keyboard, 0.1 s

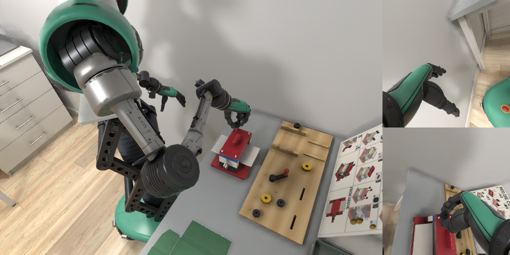R 109 661 638, 7 99 -12, 88 -1 48, 17, tips 15 30 124, 24 61 126, 6 62 126, -10 43 56, -22 42 51. L -176 835 954, 0 100 0, -97 0 -24, 96, tips 15 12 123, 21 -106 124, 4 -106 125, -13 -107 122, -28 -104 102. Base. Camera 1579, -7 72 69, 100 9 0

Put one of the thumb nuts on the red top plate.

R> a1 f1 s1 x15
